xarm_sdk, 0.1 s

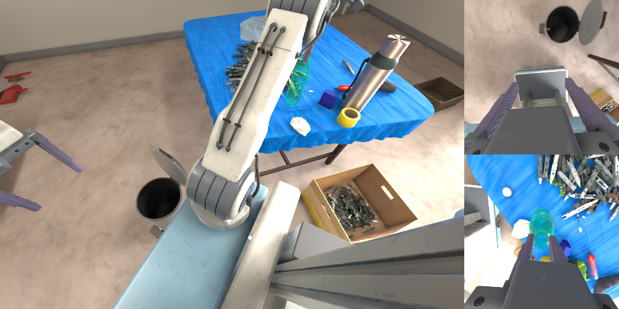R 258 -741 990, 0 0 -100, 0 -100 0, 24. L 569 -34 998, 0 0 -100, 0 -100 0, 80. Camera 193 -62 1333, 26 -49 -84, -89 -46 0
right.set_servo_cartesian([258.4, -740.8, 990.0, -180.0, 0.0, 0.0])
right.set_gripper_position(256)
left.set_servo_cartesian([568.5, -34.3, 997.9, 180.0, 0.0, 0.0])
left.set_gripper_position(850)

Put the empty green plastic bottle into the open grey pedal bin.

right.set_servo_cartesian([258.5, -741.1, 994.8, -180.0, 0.0, 0.0])
right.set_gripper_position(3)
left.set_servo_cartesian([568.5, -34.2, 998.0, 180.0, 0.0, 0.0])
